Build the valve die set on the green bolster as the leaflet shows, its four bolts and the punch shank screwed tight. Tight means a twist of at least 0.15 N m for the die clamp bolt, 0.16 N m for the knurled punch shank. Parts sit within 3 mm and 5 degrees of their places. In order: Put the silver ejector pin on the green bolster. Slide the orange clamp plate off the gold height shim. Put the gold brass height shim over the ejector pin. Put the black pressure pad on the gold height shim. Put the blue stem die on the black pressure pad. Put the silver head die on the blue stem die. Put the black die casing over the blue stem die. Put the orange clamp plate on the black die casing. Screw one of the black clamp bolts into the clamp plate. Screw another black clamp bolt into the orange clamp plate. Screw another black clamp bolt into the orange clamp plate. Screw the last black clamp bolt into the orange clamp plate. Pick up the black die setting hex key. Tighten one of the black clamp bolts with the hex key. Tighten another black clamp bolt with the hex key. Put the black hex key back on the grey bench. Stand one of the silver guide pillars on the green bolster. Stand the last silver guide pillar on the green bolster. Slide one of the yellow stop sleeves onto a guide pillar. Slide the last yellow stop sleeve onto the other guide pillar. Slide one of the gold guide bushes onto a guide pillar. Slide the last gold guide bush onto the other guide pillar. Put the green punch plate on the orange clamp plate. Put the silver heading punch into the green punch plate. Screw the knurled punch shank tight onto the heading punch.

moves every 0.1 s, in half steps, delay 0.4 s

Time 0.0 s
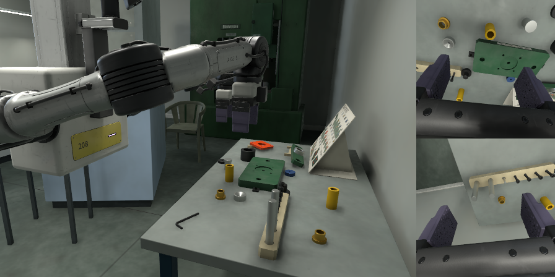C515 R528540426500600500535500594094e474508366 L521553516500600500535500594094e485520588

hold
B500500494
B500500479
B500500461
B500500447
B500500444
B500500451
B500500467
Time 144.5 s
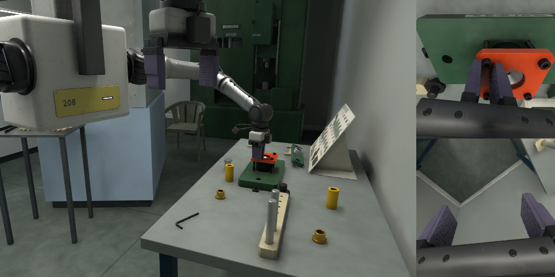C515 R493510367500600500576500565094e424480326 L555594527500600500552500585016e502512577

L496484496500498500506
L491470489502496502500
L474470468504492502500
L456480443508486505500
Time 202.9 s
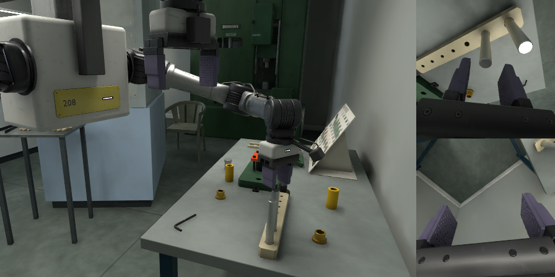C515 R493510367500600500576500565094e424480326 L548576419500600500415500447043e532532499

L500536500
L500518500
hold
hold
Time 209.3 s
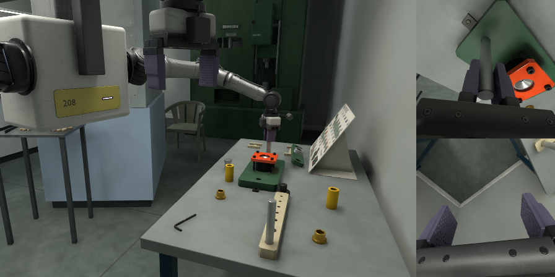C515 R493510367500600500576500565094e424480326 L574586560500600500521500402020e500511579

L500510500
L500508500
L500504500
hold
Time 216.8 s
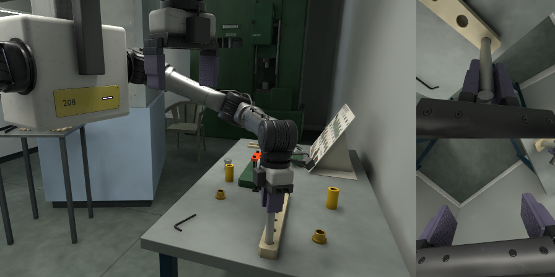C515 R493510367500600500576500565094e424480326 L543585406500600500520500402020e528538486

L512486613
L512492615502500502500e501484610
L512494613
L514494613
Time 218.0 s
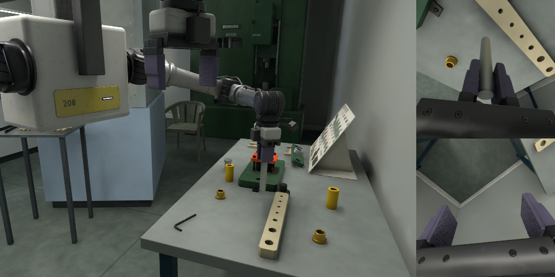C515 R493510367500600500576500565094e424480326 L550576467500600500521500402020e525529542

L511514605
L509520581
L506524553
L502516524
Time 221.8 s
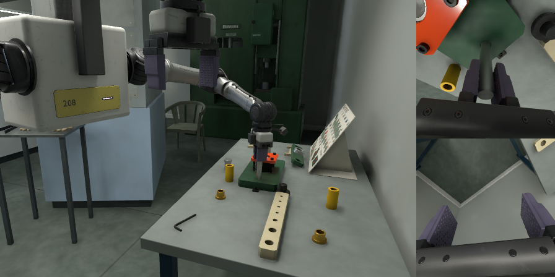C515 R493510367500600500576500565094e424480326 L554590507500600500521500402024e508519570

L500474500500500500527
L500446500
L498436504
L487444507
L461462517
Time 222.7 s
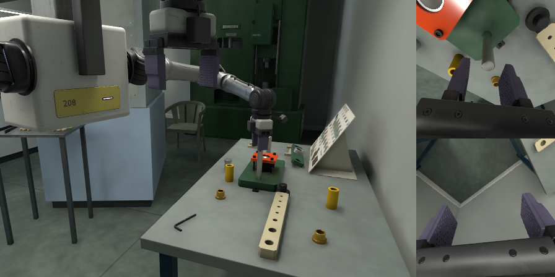C515 R493510367500600500576500565094e424480326 L551576508501600499521499402053e505513574

L444576526
L467574514
L485558507
L498532502
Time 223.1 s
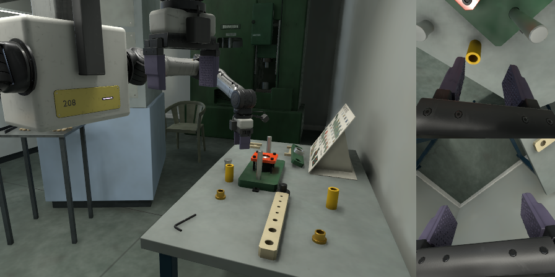C515 R493510367500600500576500565094e424480326 L535581516501600500521500402056e497506581

L500512500
L502500500502500500500
hold
hold
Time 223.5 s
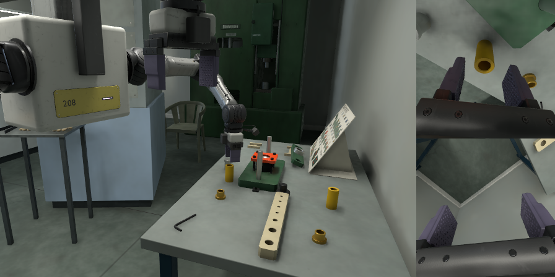C515 R493510367500600500576500565094e424480326 L529595519500600500521500402056e496508582

L490514497
L482530495
L484536495498500500500
L494532498
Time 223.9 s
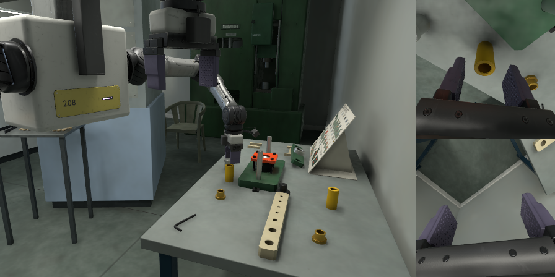C515 R493510367500600500576500565094e424480326 L529595519500600500521500402056e496508582

L500520502
hold
hold
hold
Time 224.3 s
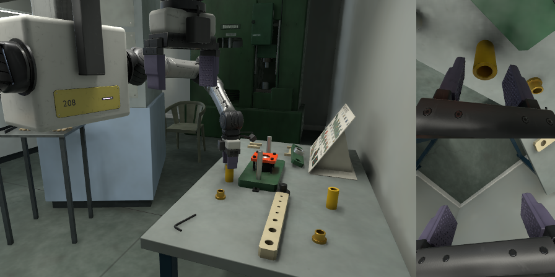C515 R493510367500600500576500565094e424480326 L527601518500600500521500402056e497510581

L500498500500500500460
L500500500500500500460
L500500500500500500460
hold
L500500500500500500460
L500500500500500500460
L500500500500500500465
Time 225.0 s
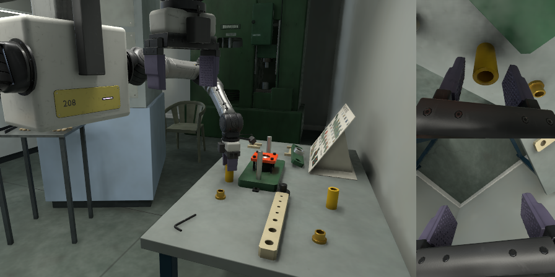C515 R493510367500600500576500565094e424480326 L527603519500600500521500402056e498511580

hold
L500490500
L500472500
L506446502
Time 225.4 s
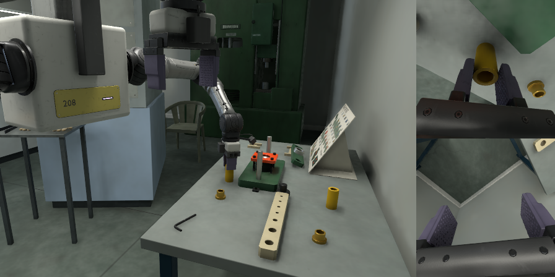C515 R493510367500600500576500565094e424480326 L527603519500600500521500402034e498511580

L512420507
L519406515
L528404526
L542412537
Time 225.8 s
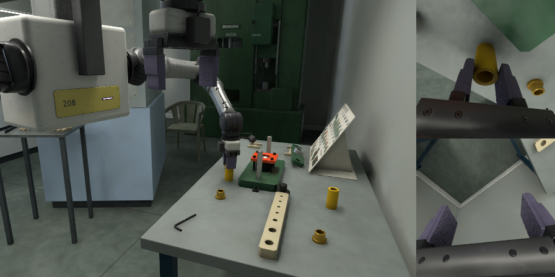C515 R493510367500600500576500565094e424480326 L526600518500600500521500402034e497510581

L553422546e471476516
L562434554
L570446561
L576458567
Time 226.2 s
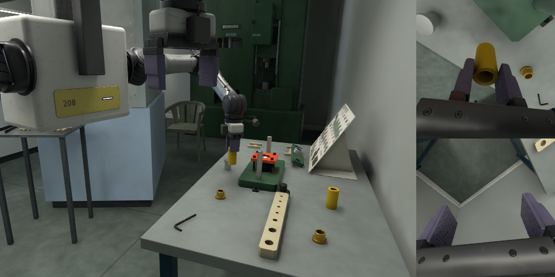C515 R493510367500600500576500565094e424480326 L530582522500600500521500402033e492501585

L578466567
L580476570
L580484570502500500500
L580490570
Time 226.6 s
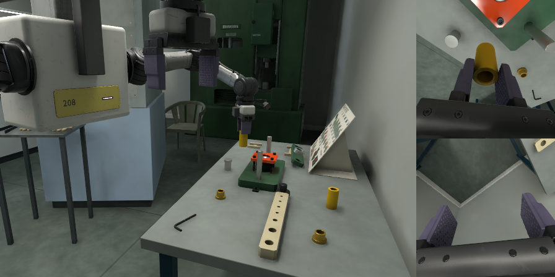C515 R493510367500600500576500565094e424480326 L545567534500600499521499402033e487497587

L578494567
L566502557
L547512539
L527516522
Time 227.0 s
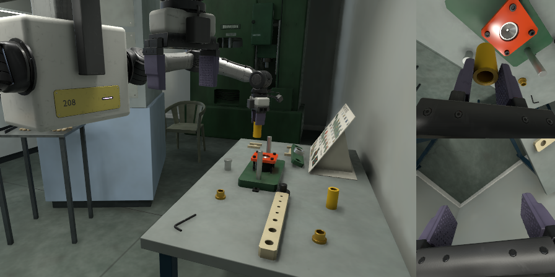C515 R493510367500600500576500565094e424480326 L562562549499600500521500402033e491500585

L511510509
hold
L500498500500500500500
hold
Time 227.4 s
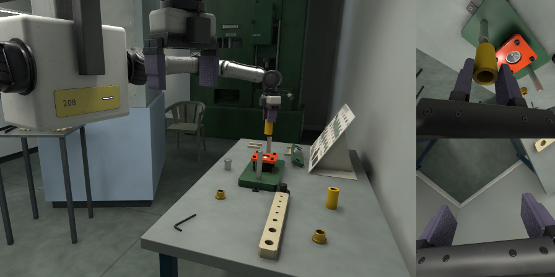C515 R493510367500600500576500565094e424480326 L573563559499600500521500402033e496504582

hold
L500500502
L500504502
L500506500
L500506500
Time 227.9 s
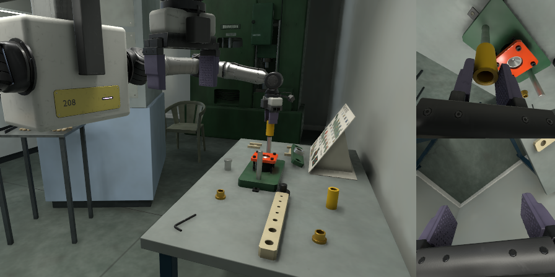C515 R493510367500600500576500565094e424480326 L574565560500600500521500402033e497505581

L500506500
L500506500
L500506500
L500504500
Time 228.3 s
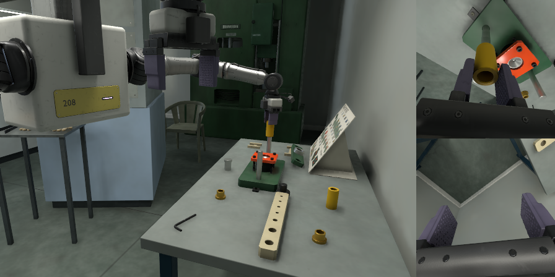C515 R493510367500600500576500565094e424480326 L574566560500600500521500402033e497505581

hold
hold
hold
L502514500
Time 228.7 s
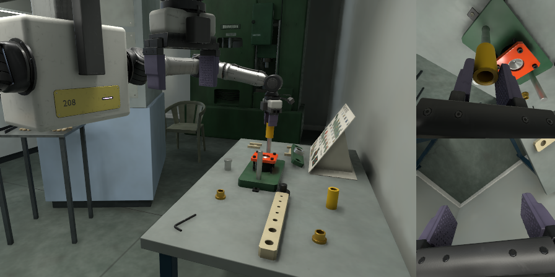C515 R493510367500600500576500565094e424480326 L574568560500600500521500402033e497505581

L502528500
L500542500
L500546500
L500548500
L500548500
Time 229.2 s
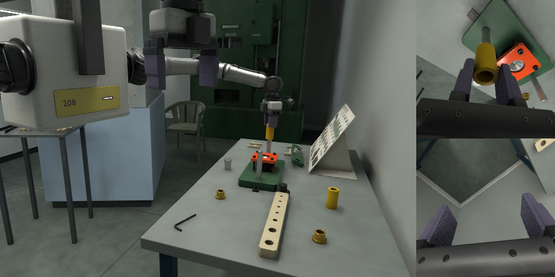C515 R493510367500600500576500565094e424480326 L574570561500600500521500402033e497505581

L500548502
L500548500
L500548500
L500544500
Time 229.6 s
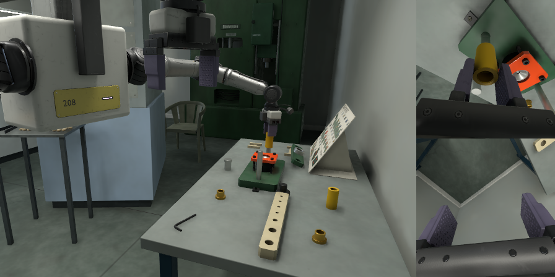C515 R493510367500600500576500565094e424480326 L574581560500600500521500402033e499509579

L500534500
L500522500
L500510500498500500500
hold
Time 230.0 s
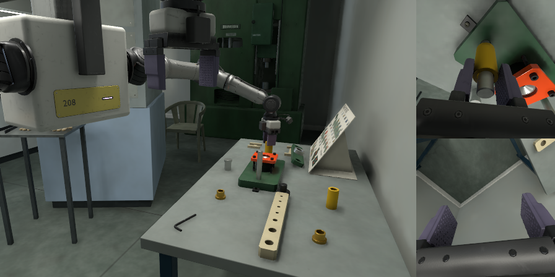C515 R493510367500600500576500565094e424480326 L574591561500600500521500402033e501512578

L500500500500500500500
hold
hold
L500500500500500500510
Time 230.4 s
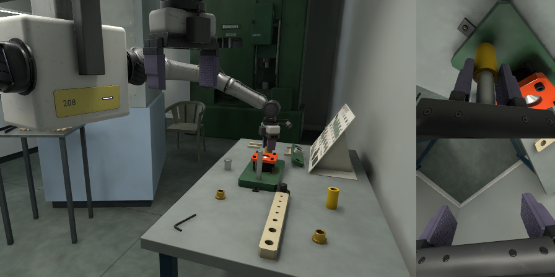C515 R493510367500600500576500565094e424480326 L574595561500600499521499402033e502514577

hold
hold
hold
hold
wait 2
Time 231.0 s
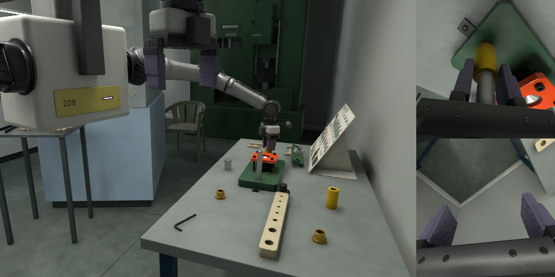C515 R493510367500600500576500565094e424480326 L574595560500600500521500402033e502514577

hold
L500472500500500500513
L500442500
L502422502
L502418498
L507424478
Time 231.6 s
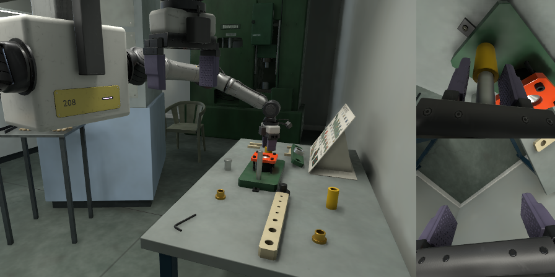C515 R493510367500600500576500565094e424480326 L574595560500600500521500402043e502514577

L517434457
L527446432
L534458412
L539470402
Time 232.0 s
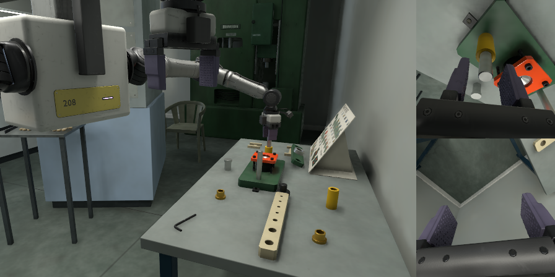C515 R493510367500600500576500565094e424480326 L575579560500600500521500402055e499508580

L539478398e554530445
L539484398e554524440
L539486398
L539490398
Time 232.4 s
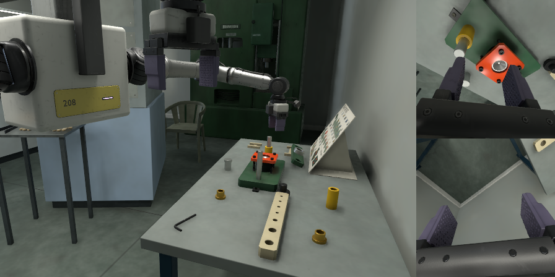C515 R493510367500600500576500565094e424480326 L579569547500600500521500402056e503511576

L539492398
L539494396
L539496396
L539498396
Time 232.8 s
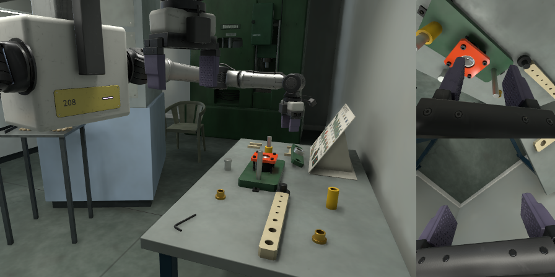C515 R493510367500600500576500565094e424480326 L588565526500600500521500402056e515517563

L539498398
L539500398
L539500398
L539502400
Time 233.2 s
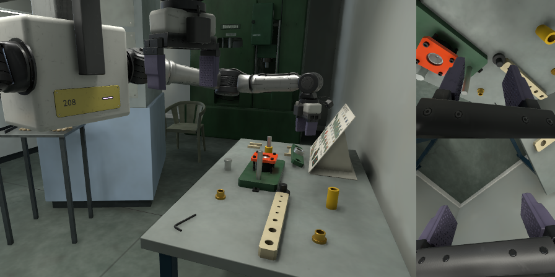C515 R493510367500600500576500565094e424480326 L596563504500600500521500402056e525521545

L539506404
L529512424
L519514449
L512510477
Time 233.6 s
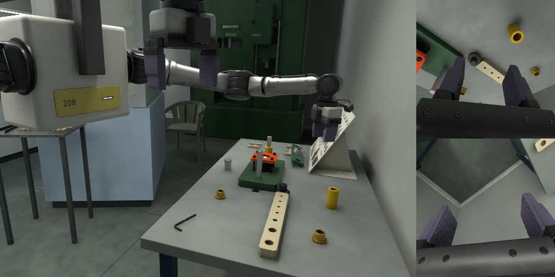C515 R493510367500600500576500565094e424480326 L605563479499600500521500402056e534521515

hold
hold
hold
L500502500
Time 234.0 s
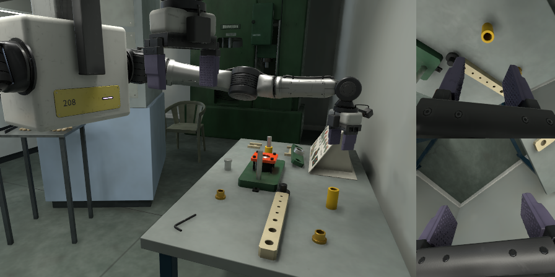C515 R493510367500600500576500565094e424480326 L610565465499600500521500402056e535517495

R500508500e500508500 L500510500e500506502
R500522500e500522500 L500522500e500518502
R500536500e500536500 L500536502e500534502
R500546500e500544500 L498546502e500544498
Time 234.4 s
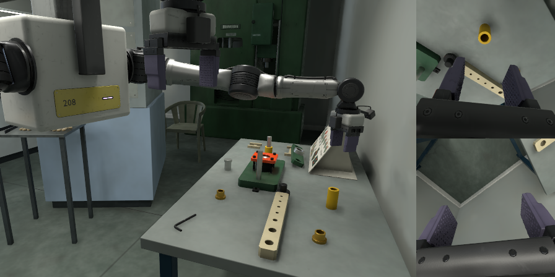C515 R493510367500600500576500565094e424480326 L611565465500600500521500402056e535517495

R500544500e500542498 L500546500e500540498
R500544500e500540500 L500544498e500538498
R500542500e498540500 L502540500e500540498
R500540500e500540500 L500540500e500542500
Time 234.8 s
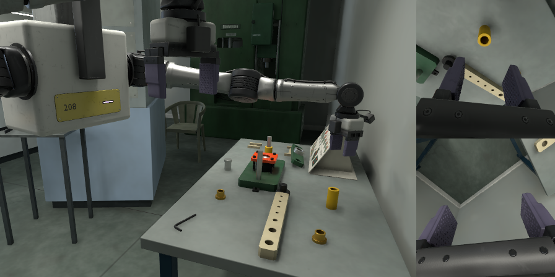C515 R493516367500600500576500565094e424487326 L611571465500600500521500402056e535523495

R500538500e500540500 L498540500e502542502
R500538500e500540500 L500538500e500538500
R500538500e500538500 L500536500e500538500
R500534500e500536500 L500534500e500536500
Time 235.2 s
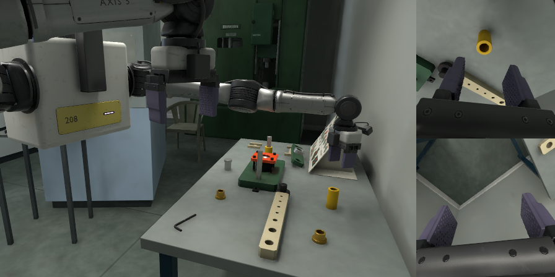C515 R493524367500600500576500565094e424494326 L611579465500600500521500402056e535530494

R500532500e500534500 L500534500e500534500
R500536500e500534500 L500534500e502534500
R500530500e500532502 L500528500e502532500
R500516500e500524502 L500518500e502524502
